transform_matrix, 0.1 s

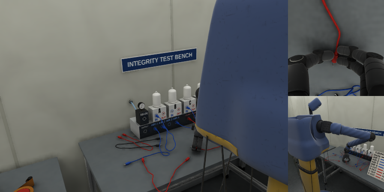R 514 -226 6, 11 9 -99, -60 80 1, 6, tips 0 -16 159, 15 11 160, -15 12 161. Base. Camera -361 719 799, 79 -52 -32, -57 -82 -6
matrix: -0.791 -0.602 0.109 0.514 -0.595 0.799 0.089 -0.226 -0.141 0.005 -0.990 0.006; gripper: 0.006; thumb: 0.000 -0.016 0.159; index: 0.015 0.011 0.160; middle: -0.015 0.012 0.161
base: 0.000 0.000 0.000

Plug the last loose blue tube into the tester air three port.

matrix: -0.791 -0.602 0.109 0.514 -0.595 0.798 0.089 -0.226 -0.141 0.006 -0.990 0.005; gripper: 0.000; thumb: 0.000 -0.009 0.155; index: 0.015 0.006 0.157; middle: -0.015 0.007 0.159
